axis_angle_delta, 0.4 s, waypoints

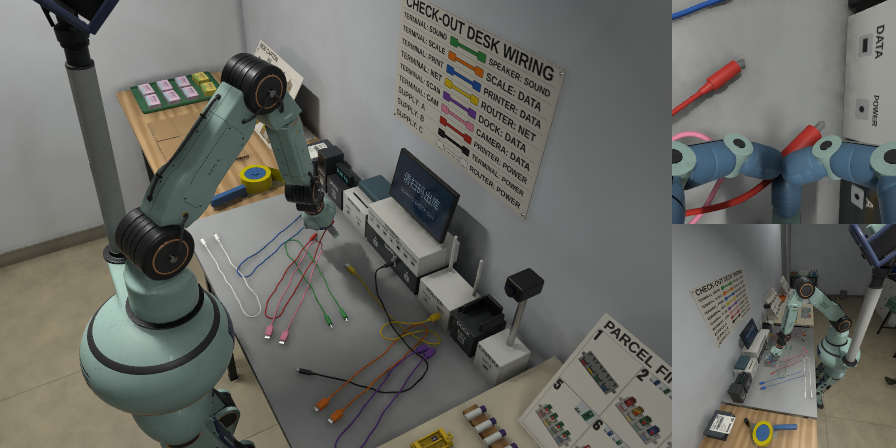R 483 192 80, 42 29 -86, 84 -47 26, 2, tips 0 -10 132, 6 4 129, -8 6 133. Base. Camera -78 -919 1112, 36 68 -63, 88 -47 0

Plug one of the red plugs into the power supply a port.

position: 0.4 -4.2 0.9; rotation: 0.02 -0.08 -1.00 16.0; gripper: 0.0; thumb: 0.0 0.5 -0.3; index: -0.1 -0.1 0.0; middle: 0.6 -0.5 -0.5
base: 0.0 0.0 0.0
